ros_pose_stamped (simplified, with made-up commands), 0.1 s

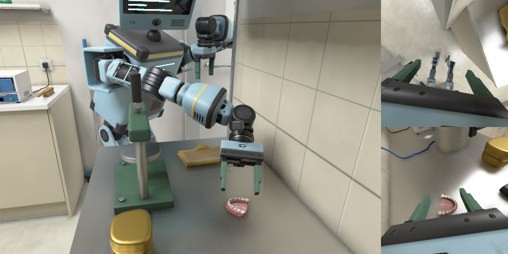R 756 -449 64, 33 -75 -57, -90 -44 5, 72. L 359 50 237, 0 0 -100, 0 -100 0, 110. Camera 947 -975 436, -51 78 -36, 84 55 1
right_pose: {position: {x: 0.7560, y: -0.4494, z: 0.0636}, orientation: {x: 0.757, y: -0.460, z: 0.381, w: 0.264}}
right_gripper: {position: 0.0717}
left_pose: {position: {x: 0.3593, y: 0.0500, z: 0.2366}, orientation: {x: 1.000, y: 0.000, z: 0.000, w: 0.000}}
left_gripper: {position: 0.1100}

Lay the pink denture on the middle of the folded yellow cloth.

right_pose: {position: {x: 0.7569, y: -0.4533, z: 0.0571}, orientation: {x: 0.739, y: -0.470, z: 0.405, w: 0.262}}
left_pose: {position: {x: 0.3594, y: 0.0503, z: 0.2365}, orientation: {x: 1.000, y: 0.000, z: 0.000, w: 0.000}}
